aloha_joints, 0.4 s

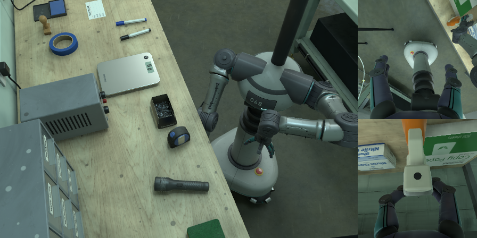R joints 60 -3 5 42 64 40 -116, 393 -239 458, 51 -52 -69, 71 70 0, 17, tips 0 -14 95, 8 15 96, -8 14 96. L joints 122 28 74 115 116 79 -10, 273 62 832, 0 0 -100, 0 -100 0, 83, tips 0 50 96, 8 -49 97, -8 -49 97. Torso joints 139. Camera 878 72 1839, -49 -27 -83, -47 88 -1
[2.133, 0.489, 1.298, 2.000, 2.027, 1.386, -0.170, 1.00, 0.000, 0.050, 0.096, 0.008, -0.049, 0.097, -0.008, -0.049, 0.097, 1.044, -0.051, 0.082, 0.733, 1.111, 0.706, -2.021, 0.21, 0.000, -0.014, 0.095, 0.008, 0.015, 0.096, -0.008, 0.014, 0.096, 0.139]

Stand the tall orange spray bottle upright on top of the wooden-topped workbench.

[2.133, 0.490, 1.298, 2.002, 2.027, 1.385, -0.169, 1.00, 0.000, 0.050, 0.096, 0.008, -0.049, 0.097, -0.008, -0.049, 0.097, 1.085, -0.054, 0.076, 0.802, 1.093, 0.719, -1.983, 0.03, 0.000, 0.019, 0.068, 0.008, -0.016, 0.078, -0.008, -0.015, 0.078, 0.139]
